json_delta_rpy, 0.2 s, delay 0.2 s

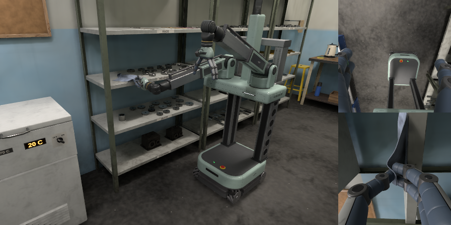R 718 -472 1002, 2 -100 7, 0 -7 -100, 0, tips 0 -6 146, 12 5 148, -12 5 147. L 684 170 1163, 0 0 -100, 0 -100 0, 126, tips 0 75 145, 12 -74 147, -12 -74 147. Camera 1621 976 1442, -60 -70 -38, -77 64 2

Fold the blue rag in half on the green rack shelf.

{"right": {"position": {"x": 2.2, "y": -0.5, "z": 19.4}, "rotation": {"roll": 7.4, "pitch": -3.1, "yaw": 2.4}}}
